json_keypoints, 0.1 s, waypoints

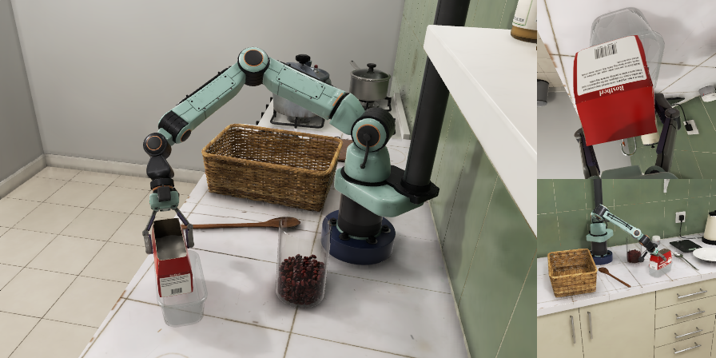R 434 -79 113, 21 66 -72, -95 31 0, 64. Camera 695 599 634, -52 -72 -47, -82 57 3
{"arm": {"points": [408.7, -158.7, 199.0, 474.3, -92.0, 112.9, 394.2, -66.3, 112.8]}}

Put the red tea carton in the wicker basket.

{"arm": {"points": [407.4, -157.6, 216.3, 469.3, -90.0, 130.4, 399.0, -66.4, 130.4]}}
